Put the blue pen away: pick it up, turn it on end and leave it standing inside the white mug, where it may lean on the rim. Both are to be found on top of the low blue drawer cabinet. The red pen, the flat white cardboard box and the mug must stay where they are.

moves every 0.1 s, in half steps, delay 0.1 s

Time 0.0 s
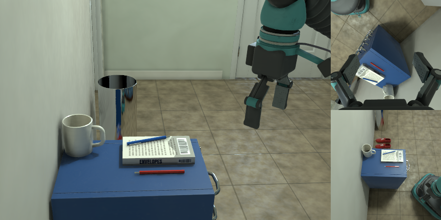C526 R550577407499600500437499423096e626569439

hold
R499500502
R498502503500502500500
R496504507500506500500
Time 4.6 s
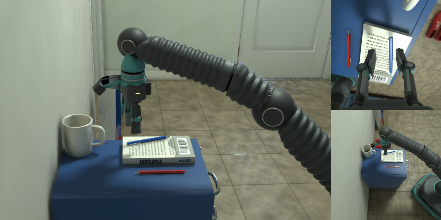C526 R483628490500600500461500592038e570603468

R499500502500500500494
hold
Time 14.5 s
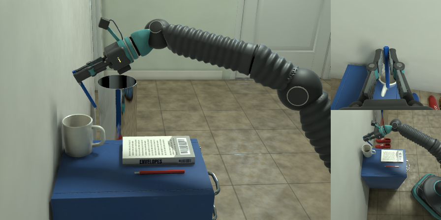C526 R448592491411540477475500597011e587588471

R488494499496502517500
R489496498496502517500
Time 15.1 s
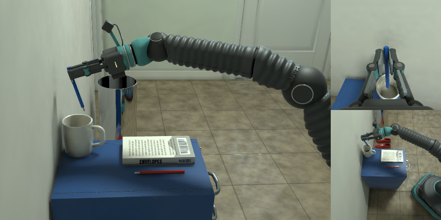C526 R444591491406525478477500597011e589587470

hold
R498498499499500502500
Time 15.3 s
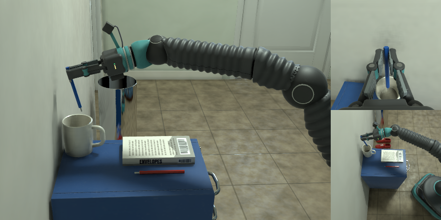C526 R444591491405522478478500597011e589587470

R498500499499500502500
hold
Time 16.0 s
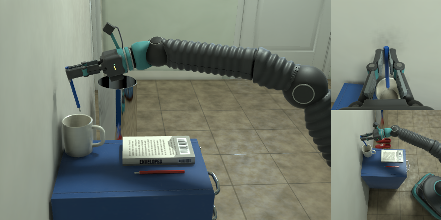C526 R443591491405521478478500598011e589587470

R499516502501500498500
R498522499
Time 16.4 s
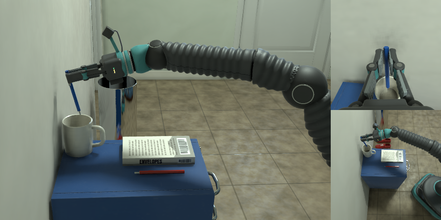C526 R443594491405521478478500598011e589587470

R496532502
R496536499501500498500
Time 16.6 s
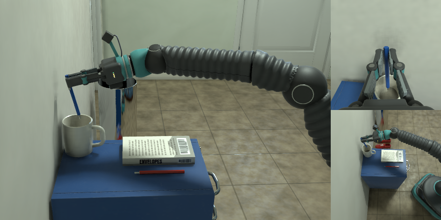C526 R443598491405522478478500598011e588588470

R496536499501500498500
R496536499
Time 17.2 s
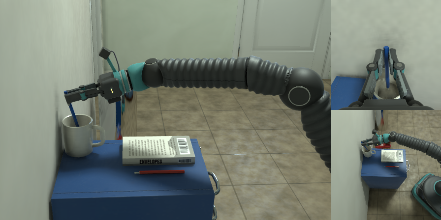C526 R441609491405524478478500598011e587589470

R498528499
R498524499501500498500
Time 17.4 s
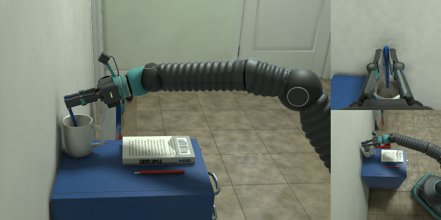C526 R441612491406525479478500598011e586589470

R497518501
R497512501
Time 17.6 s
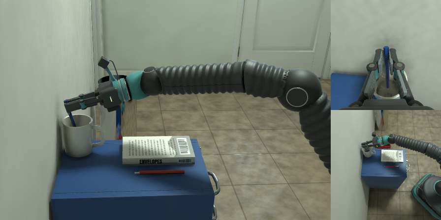C526 R441616491406525479478500598011e585590470

R498508499
R500504500
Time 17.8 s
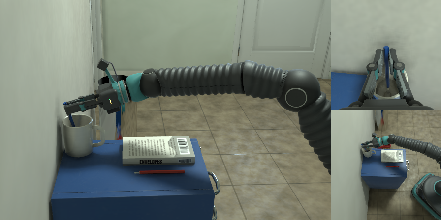C526 R440617491406526479478500598011e585590470

hold
hold
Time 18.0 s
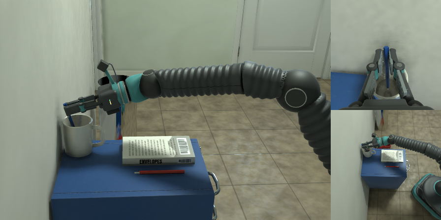C526 R440617491406526479478500598011e585590470

hold
R500500500
R500504500
R500506500
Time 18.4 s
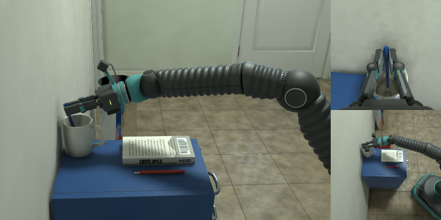C526 R440617491406526479478500598011e585590470

R500506500
R500504500
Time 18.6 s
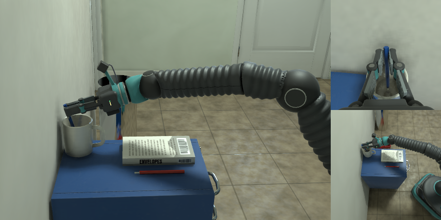C526 R440618491406526479478500598011e585590470

R500504500
hold
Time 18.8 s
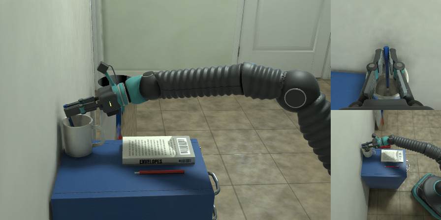C526 R440618491406526479478500598011e585590471

R500502500
R500502500
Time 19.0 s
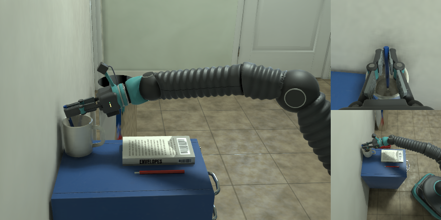C526 R440619491406526479478500598011e585590471

R501504498
hold
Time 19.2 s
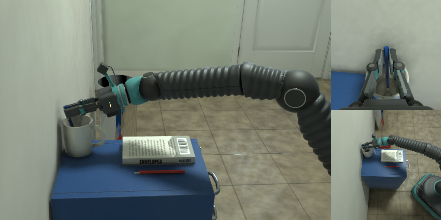C526 R440619491406526479478500598011e585590470

R502502501
hold
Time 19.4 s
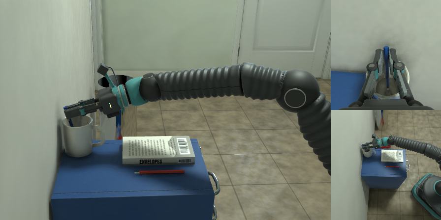C526 R440620491406526479478500598011e585590470

R500502500
R500502500
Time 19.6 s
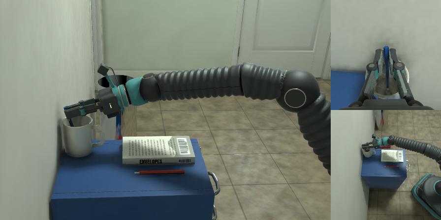C526 R440620491406526479478500598011e585590471

R500504500
hold
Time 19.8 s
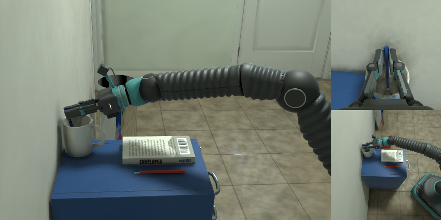C526 R440620491406526479478500598011e585590471

R500502500
R500502500
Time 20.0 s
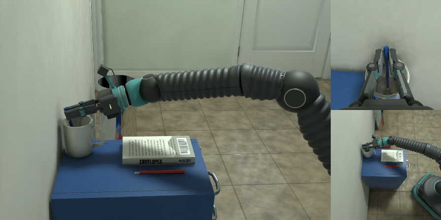C526 R440620491406526479478500598011e585590471

R500504500
hold
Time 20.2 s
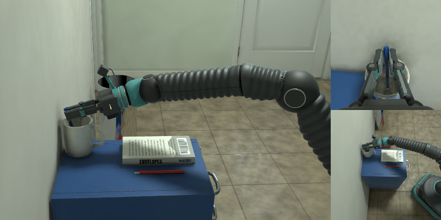C526 R440621491406526479478500598011e585590471

R500502500
R500504500
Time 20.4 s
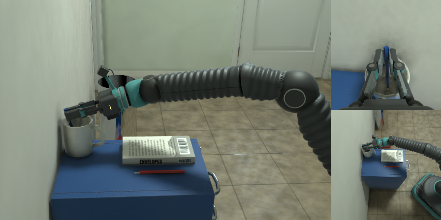C526 R440621491406526479478500598011e584590471

hold
R503502499
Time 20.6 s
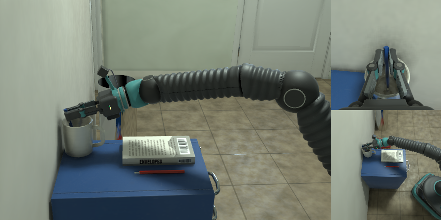C526 R440622491406526479478500598011e584591471

R503502499
R500504500
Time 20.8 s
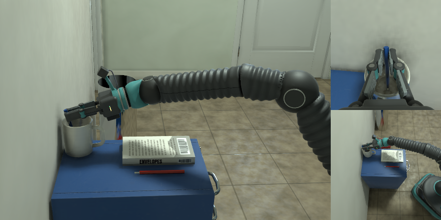C526 R440622491406526479478500598011e585590471

hold
R500502500
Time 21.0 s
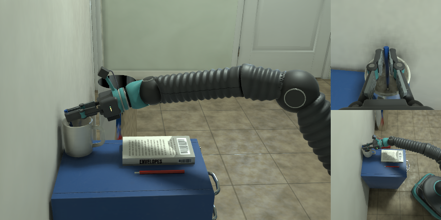C526 R440622491406526479478500598011e584590471

hold
hold
hold
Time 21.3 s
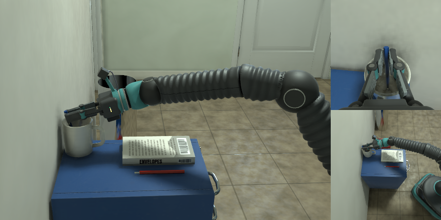C526 R440623491406526479478500598011e584591471

R500500500500500500521
hold
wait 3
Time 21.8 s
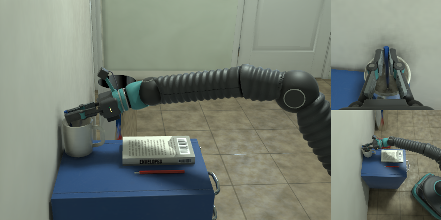C526 R440623491406526479478500598012e584591471

hold
hold
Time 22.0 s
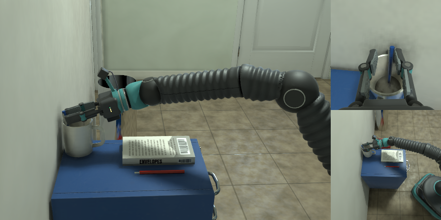C526 R440623491406526479478500598032e584591471

hold
R503496502500500500508
R508492503500500500518
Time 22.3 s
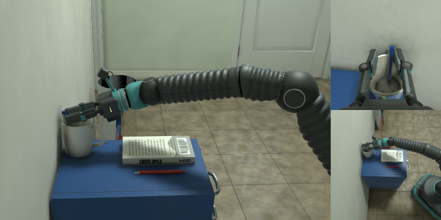C526 R441622491406526479478500598032e585590471

R517484504
R521480505500500500527
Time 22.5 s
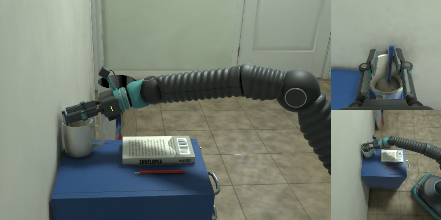C526 R442621491406526479478500598035e586589470

R527472506
R533470508501500498513
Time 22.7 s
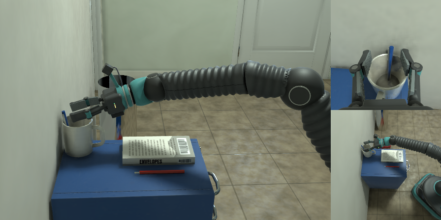C526 R444619492406525479478500598060e587588470

R538466509
R538462509500500500508
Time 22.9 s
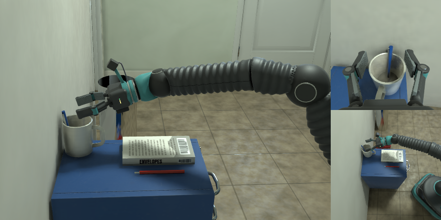C526 R448616493406526479478499598068e590586470

R539462510
R541460511500500500508
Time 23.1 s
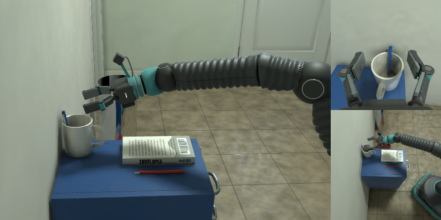C526 R453611494406526479478500598078e596583469

R541460511
R539462510498500499508
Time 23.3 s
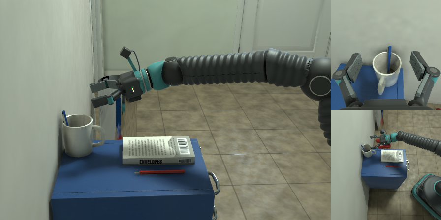C526 R456608495406526479478499598087e598581469

R538466509
R533468508
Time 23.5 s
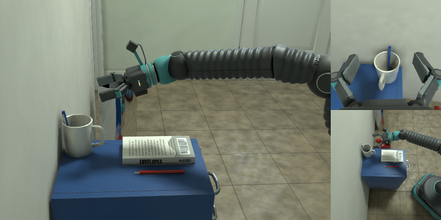C526 R460603495406526479478500598096e602579468

R529472507
R524478507
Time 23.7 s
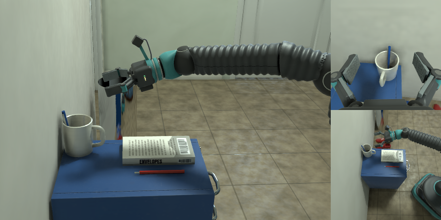C526 R465600496406526479478500598096e606577467

R518484505
R511490502
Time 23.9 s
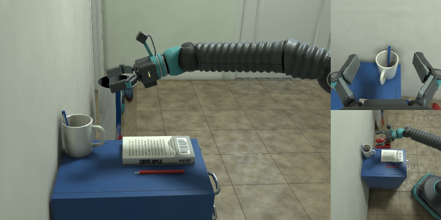C526 R466598497406526479478500598096e607577467

R504496501
hold
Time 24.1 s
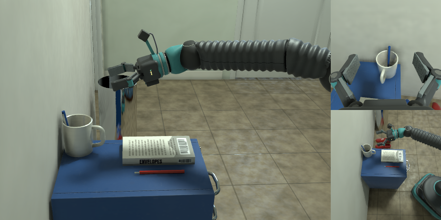C526 R467597497406526479478500598096e608576467

hold
hold
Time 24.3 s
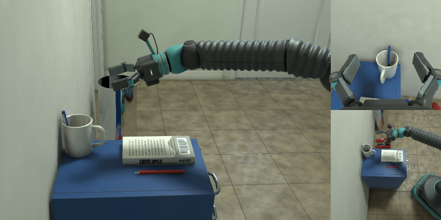C526 R467597497406526479478500598096e608576467

hold
hold
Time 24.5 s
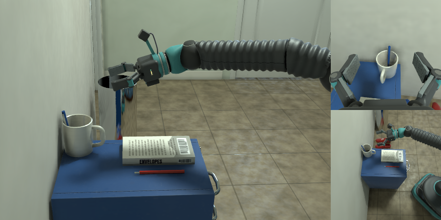C526 R467597497406526479478500598096e608576467

hold
hold
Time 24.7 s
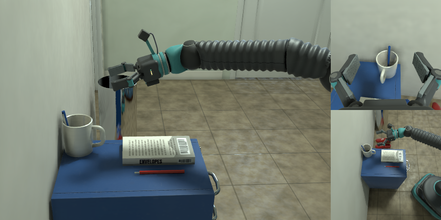C526 R467597497406526479478500598096e608576467

hold
